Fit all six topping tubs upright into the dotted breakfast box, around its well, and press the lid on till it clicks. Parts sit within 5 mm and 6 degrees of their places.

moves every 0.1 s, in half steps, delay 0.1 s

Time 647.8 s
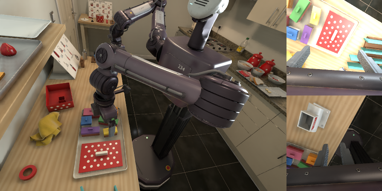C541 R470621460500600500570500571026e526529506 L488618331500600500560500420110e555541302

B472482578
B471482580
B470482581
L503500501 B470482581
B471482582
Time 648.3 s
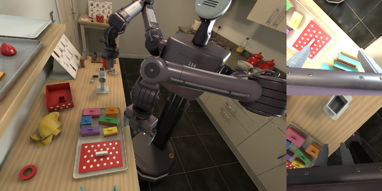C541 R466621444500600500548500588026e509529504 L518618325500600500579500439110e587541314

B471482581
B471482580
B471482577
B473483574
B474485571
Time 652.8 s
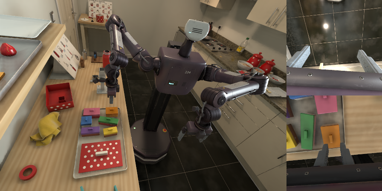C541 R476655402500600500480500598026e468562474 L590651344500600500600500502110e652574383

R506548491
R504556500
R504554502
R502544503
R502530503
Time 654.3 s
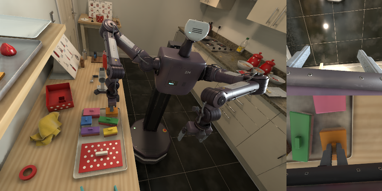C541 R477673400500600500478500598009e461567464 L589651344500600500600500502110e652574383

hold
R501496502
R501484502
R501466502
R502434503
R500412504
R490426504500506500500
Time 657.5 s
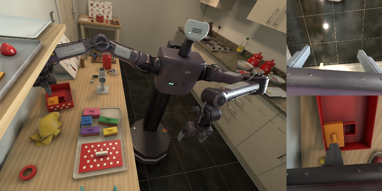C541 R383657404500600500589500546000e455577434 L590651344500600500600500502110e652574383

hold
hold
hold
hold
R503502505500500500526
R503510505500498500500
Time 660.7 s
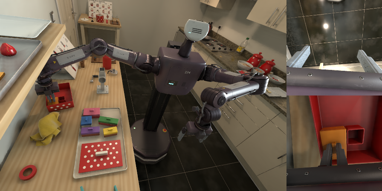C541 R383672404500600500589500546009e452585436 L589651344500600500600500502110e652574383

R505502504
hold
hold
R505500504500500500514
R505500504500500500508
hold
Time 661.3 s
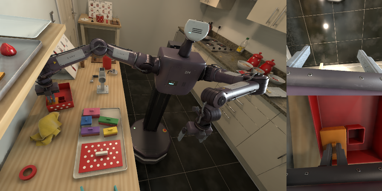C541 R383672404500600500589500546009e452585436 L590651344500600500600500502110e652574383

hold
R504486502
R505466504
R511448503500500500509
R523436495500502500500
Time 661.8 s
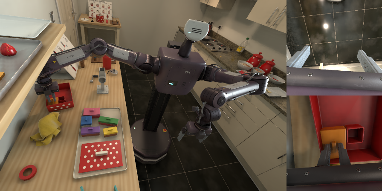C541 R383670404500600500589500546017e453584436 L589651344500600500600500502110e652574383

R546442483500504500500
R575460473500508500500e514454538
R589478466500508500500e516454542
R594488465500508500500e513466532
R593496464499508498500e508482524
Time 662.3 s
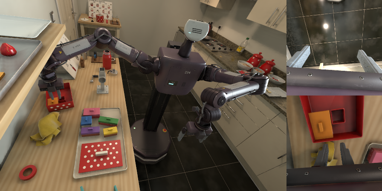C541 R397658397500600500591500541026e456572444 L590651344500600500600500502110e652574383

R592500462499510498500
R589502461500510500500e505492509
R592504462500508500500e508486497
R593512464499508498500e501498494
R593518464499508498500
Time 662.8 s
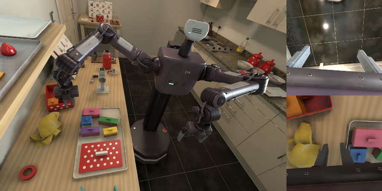C541 R425658385499600500595501532026e459567450 L589651344500600500600500502110e652574383

R582524466499508498500
R568528472500508500500
R549524481500506500500
R533514489499504498500
R518506496
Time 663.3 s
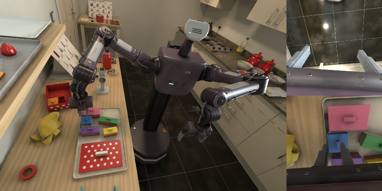C541 R443665377500600500597500526026e456572447 L589651344500600500600500502110e652574383

hold
hold
hold
R501506502500502500500
R501516502
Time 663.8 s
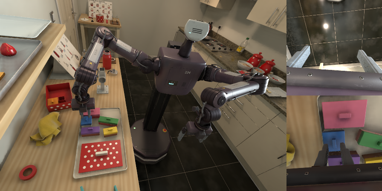C541 R444666376500600500597500525026e456573447 L589651344500600500600500502110e652574383

R501522502
R502524503
R502518503
R502510503
R502504503
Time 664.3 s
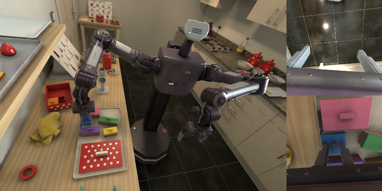C541 R444672376500600500597500524026e455576445 L589651344500600500600500502110e652574383

hold
hold
R502498503498500501474
hold
hold
hold
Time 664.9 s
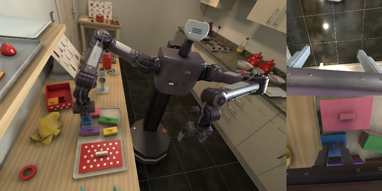C541 R444673376500600499597500524026e455576446 L589651344500600500600500502110e652574383

hold
hold
hold
hold
R504494502
R504482502
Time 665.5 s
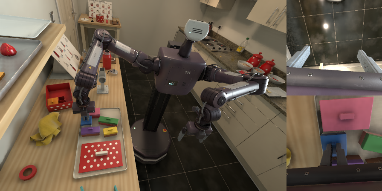C541 R444672376500600499597500524009e455576446 L589651344500600500600500502110e652574383

R502464503
R502434503e518460498
R500412504e529440498
R493426511e525452503
R479454523500496500500
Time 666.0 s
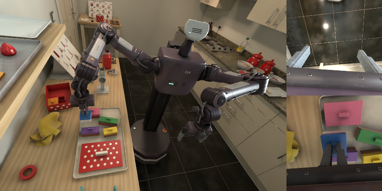C541 R443656377500600499597500525009e460565448 L590651344500600500600500502110e652574383

R453478541500494500500
R431492556500494500500
R426498562500494500500
R427498564501492502500
R428498563501492502500
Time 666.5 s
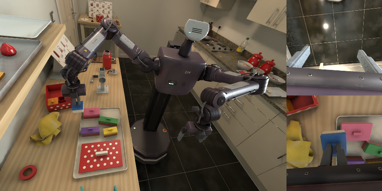C541 R426654391500600500595500531009e462562455 L589651344500600500600500502110e652574383

R427496561501492502500
R427498561501492502500
R427498564500494500500
R427498564500494500500
R427500564499492503500
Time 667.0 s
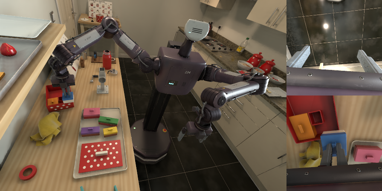C541 R407654406501600500593500537009e463562456 L589651344500600500600500502110e652574383

R427504561499492503500
R429506560500494500500
R439506554501494502500
R453506541501492502500
R470504528
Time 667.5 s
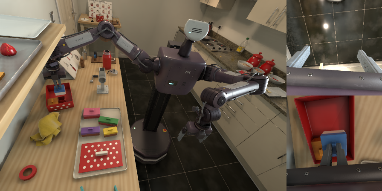C541 R388656422500600500590500543009e460566452 L589651344500600500600500502110e652574383

R484502517
R496498509498498501500
hold
R502498503
hold
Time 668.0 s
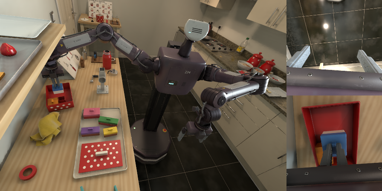C541 R384656424500600499589501545009e458568450 L590651344500600500600500502110e652574383

hold
R502502499503500501500
R501508497
R502516499
R503522501
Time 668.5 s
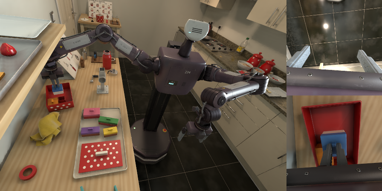C541 R384659424500600501589500545009e457569449 L589651344500600500600500502110e652574383

R504528502
R502530503
R502528503
R504528502
R504526502500500500500
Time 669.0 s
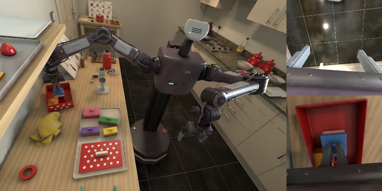C541 R384667424500600501589500545009e455574450 L589651344500600500600500502110e652574383

R504522502
R504518502
R502512503
R502508503
R502504503
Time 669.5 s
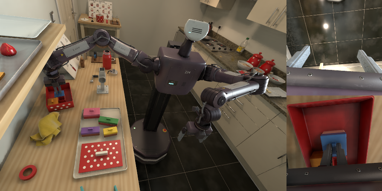C541 R384672424500600501589500545009e454576450 L589651344500600500600500502110e652574383

R504502502
hold
hold
R501498502500500500500
hold
hold
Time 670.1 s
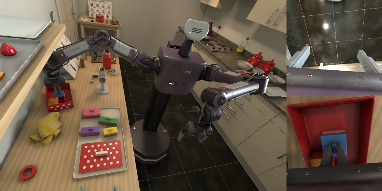C541 R384672424500600500589500545009e454577450 L589651344500600500600500502110e652574383

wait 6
R504498502500500500515
R504498502500500500508
hold
hold
hold
hold
R502488503
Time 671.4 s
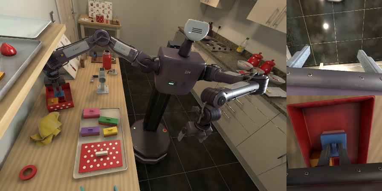C541 R384672424500600500589500545017e454577450 L589651344500600500600500502110e652574383

R504470502
R511452498500496500509
R523438491500488500500
R545442477500480500500
R570460461500472500500
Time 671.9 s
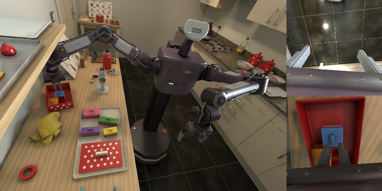C541 R387662422500600501586500551019e457571450 L589651344500600500600500502110e652574383

R585478452500468500500
R588490448499466498500
R588498448499466498500
R590500447499466498500
R591498449500466500500
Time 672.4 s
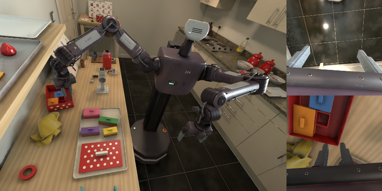C541 R410658408500600500566500575026e464560456 L589651344500600500600500502110e652574383

R589496450500466500500
R590498447499466498500
R588498448499466498500
R589498450500466500500e504490476
R589498450500466500500e503492470
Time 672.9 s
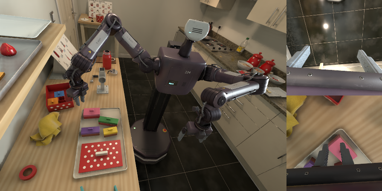C541 R434658392500600500538500592026e466557455 L589651344500600500600500502110e652574383

R590498447499466498500e499498468
R590498447499466498500
R589500450499466498500
R589504450499466498500
R588510448500466500500
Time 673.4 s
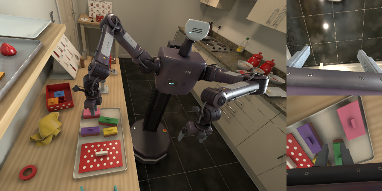C541 R458658377500600500506500600026e467555447 L589651344500600500600500502110e652574382

R591520449500466500500
R582526454499466498500e512504432
R567526463499466498500
R550520474499470498500
R530512484499480498500
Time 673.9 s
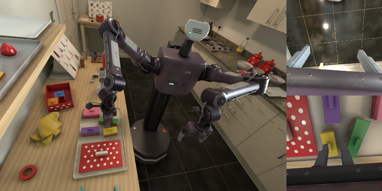C541 R479664364500600501474499597026e469556431 L590651344500600500600500502110e652574383

R516506492497490499500
hold
hold
R501498502500500500500
hold
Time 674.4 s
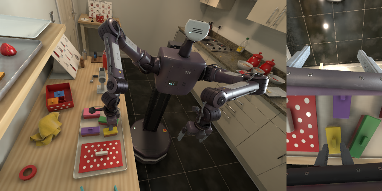C541 R482666362501600500467500594026e470556427 L589651344500600500600500502110e652574383

hold
hold
R499506503
R498516504
R499522503
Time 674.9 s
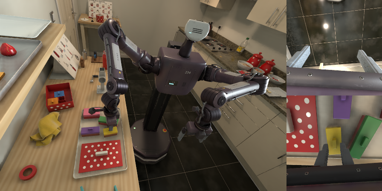C541 R482667362500600500467500594026e470557426 L589651344500600500600500502110e652574383

R501522502
R501516502
R502510503
hold
hold
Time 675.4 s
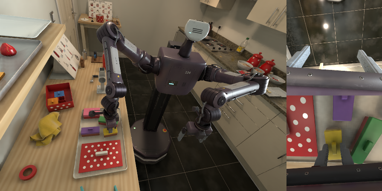C541 R481672362501600500467500594026e468559424 L589651344500600500600500502110e652574383

R501498502498500501474
hold
hold
hold
hold
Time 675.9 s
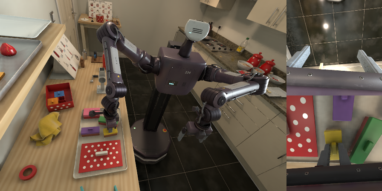C541 R481672362500600500467500594011e468559424 L589651344500600500600500502110e652574383

hold
R502494503
R502482503
R501466502
R501436502
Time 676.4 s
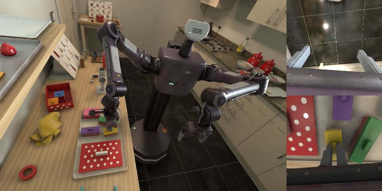C541 R481669362500600500467500594009e469558426 L589651344500600500600500502110e652574383

R500412504e505482530
R490424511e497492530
R474454519
R445478532501498502500
R421492544501496502500
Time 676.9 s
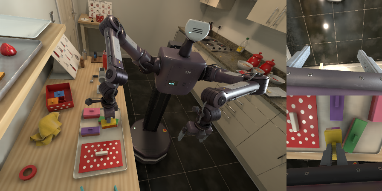C541 R477654365500600499467500594009e469555435 L590651344500600500600500502110e652574383

R412498552500496500500
R413498554500496500500
R413498554500496500500
R412496552501496502500
R414498551501496502500
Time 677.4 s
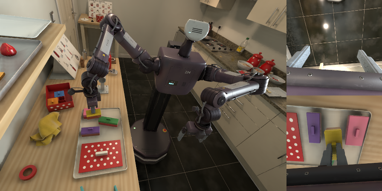C541 R452654379501600500463501593009e467555448 L589651344500600500600500502110e652574383

R413498549501496502500e508492509
R411498550501496502500
R412496552500496500500
R412498552498496501500
R412500552499496503500
